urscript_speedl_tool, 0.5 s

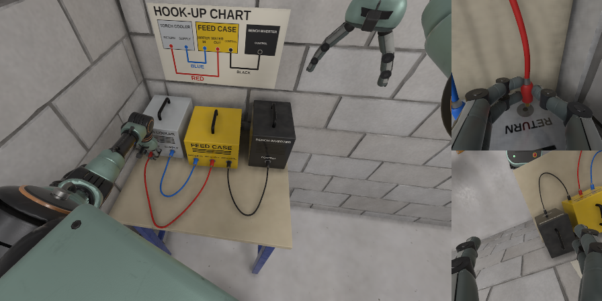R 268 231 425, 0 100 -1, -88 0 47, 126, tips 0 -75 146, 12 74 147, -12 74 147. L -345 724 583, -18 97 16, -96 -21 19, 10, tips 0 15 144, 12 -12 146, -12 -13 146. Base. Camera 1603, 0 77 64, 100 0 0

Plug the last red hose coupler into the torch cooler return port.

speedl(in_tool([0.000, 0.000, 0.000, 0.00, 0.00, 0.00]), a=5) # right
rq_move(0) # right
set_thumb([0.000, 0.000, 0.000]) # right
set_index([0.000, 0.000, 0.000]) # right
set_middle([0.000, 0.000, 0.000]) # right
speedl(in_tool([-0.004, -0.002, -0.002, 0.01, 0.01, 0.02]), a=5) # left
rq_move(255) # left
set_thumb([0.000, 0.000, 0.000]) # left
set_index([0.000, 0.000, 0.000]) # left
set_middle([0.000, 0.000, 0.000]) # left
set_base([0.000, 0.000, 0.000])
